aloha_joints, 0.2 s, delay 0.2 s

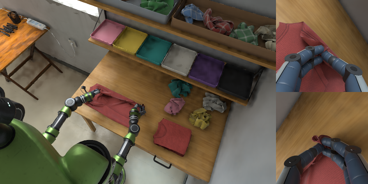R joints -3 -9 91 95 -25 45, 603 -154 806, 81 -1 -58, -40 -73 -55, 0, tips 0 -4 146, 12 7 147, -12 7 147. L joints 7 -17 102 87 -36 53, 555 200 835, 81 -1 -58, 39 -74 55, 0, tips 0 7 145, 12 -5 147, -12 -5 147. Torso joints 617. Base. Camera 79 -384 2017, 45 22 -86, 46 -89 1
[0.123, -0.291, 1.785, 1.525, -0.625, 0.917, 0.00, 0.000, 0.007, 0.145, 0.012, -0.005, 0.147, -0.012, -0.005, 0.147, -0.053, -0.156, 1.585, 1.659, -0.435, 0.788, 0.00, 0.000, -0.004, 0.146, 0.012, 0.007, 0.147, -0.012, 0.007, 0.147, 0.617, 0.000, 0.000, 0.000]

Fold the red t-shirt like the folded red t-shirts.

[0.158, -0.352, 1.692, 1.831, -0.720, 0.458, 0.00, 0.000, -0.013, 0.135, 0.012, 0.011, 0.139, -0.012, 0.010, 0.139, -0.039, -0.176, 1.496, 2.026, -0.539, 0.309, 0.00, 0.000, 0.016, 0.134, 0.012, -0.008, 0.140, -0.012, -0.009, 0.139, 0.617, 0.000, 0.000, 0.000]
